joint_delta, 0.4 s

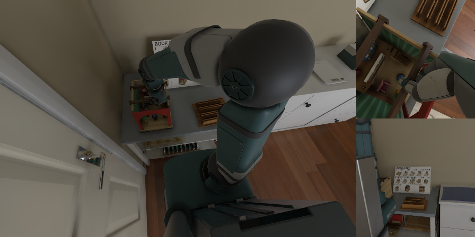R joints -31 7 123 46 134, 420 228 977, 19 62 -76, -14 -75 -64, 0, tips 42 50 118, 19 51 123, 5 40 64. Torso joints 589. Base. Head -10 61. Camera 5 162 1523, 48 -8 -87, -17 -99 0

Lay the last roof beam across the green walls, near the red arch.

R501505501494499501t497502500i501498499m500500500 B500500500 E501500
